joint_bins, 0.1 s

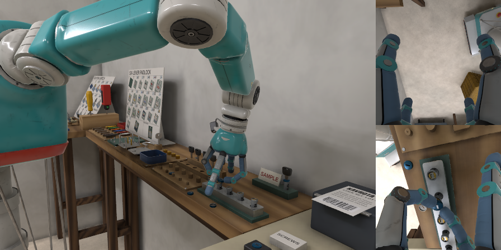R joints 57 101 -79 110 107 -61 90, 338 -475 37, -6 18 -98, 27 -94 -19, 11, tips 0 -13 111, 83 0 119, 0 12 111, -87 0 116. L joints 70 126 -63 123 -65 86 -49, 269 502 236, 0 0 -100, 42 -91 0, 126, tips 0 73 123, 73 0 123, 0 -73 123, -73 0 123. Torso joints 404. Base. Camera -240 -864 294, 75 64 -18, 65 -76 0

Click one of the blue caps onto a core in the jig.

128 128 128 128 128 128 128 0 128 128 128 128 128 128 128 128 128 128 128 128 128 128 128 128 128 128 128 255 128 128 128 128 128 128 128 128 128 128 128 128 128 128 128 128
